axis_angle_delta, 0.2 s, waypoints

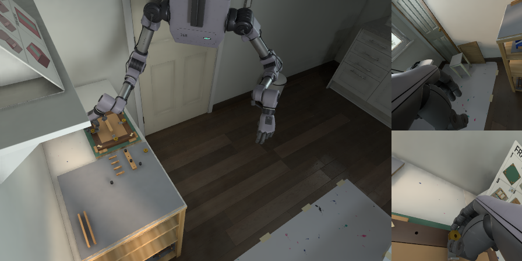R 414 -521 62, 3 -2 -100, 30 -95 2, 17, tips 15 31 124, 22 62 126, 5 64 125, -12 42 56, -28 40 52. L 402 402 202, 1 0 -100, -100 1 -1, 34, tips 15 -23 124, 23 -71 125, 5 -71 125, -11 -40 66, -27 -38 60. Base. Camera 1288 117 1142, -68 -4 -73, -14 99 8

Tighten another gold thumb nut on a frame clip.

right position: 0.0 -0.1 0.0; rotation: -0.02 0.04 -1.00 27.5; gripper: 0.2; thumb: 0.2 1.0 -0.3; index: -0.1 -0.7 -0.2; middle: 0.0 -0.3 -0.2; ring: 0.0 -0.1 0.0; little: 0.0 -0.1 0.1
left position: 0.0 -0.1 0.0; rotation: -0.93 0.31 -0.19 0.1; gripper: 3.4; thumb: 0.0 0.0 0.0; index: 0.0 0.0 0.0; middle: 0.0 0.0 -0.1; ring: 0.0 0.0 0.0; little: 0.0 0.0 -0.1
base: 0.0 0.0 0.0
